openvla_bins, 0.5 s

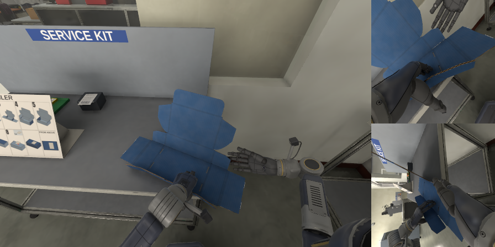R 205 158 566, -94 10 -31, -32 -10 94, 30, tips 55 103 75, 27 143 97, 4 154 102, -18 145 98, -40 123 85. L 14 276 591, 2 67 74, -41 68 -61, 96, tips 15 12 123, 21 -106 124, 4 -106 125, -12 -106 122, -28 -104 103. Base. Camera 1476, 0 -71 -71

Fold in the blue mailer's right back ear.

119 142 113 147 127 110 78 128 128 128 128 128 128 128 128 128 128 128 128 128 128 128 128 128 128 128 128 128 236 128 128 128 128 128 128 128 128 128 128 128 128 128 128 128 128 128 128
